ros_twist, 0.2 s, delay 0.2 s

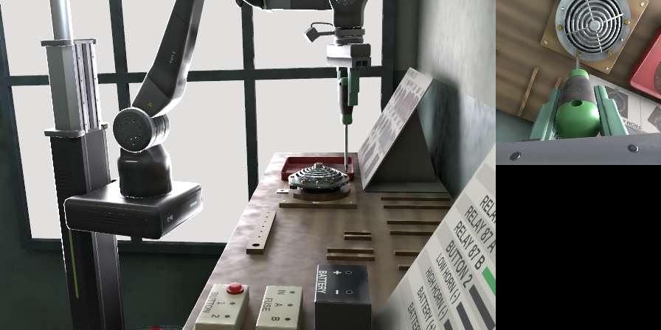R 629 -35 228, 0 0 -100, -68 74 0, 31. Base. Camera 893 -1253 378, -38 90 -23, 92 38 -4

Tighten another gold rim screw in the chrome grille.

twist: {linear: {x: -0.009, y: -0.002, z: 0.001}, angular: {x: 0.00, y: 0.00, z: 2.04}}
gripper: {position: 0.021}
cmd_vel: {linear: {x: 0.000, y: 0.000}, angular: {z: 0.00}}
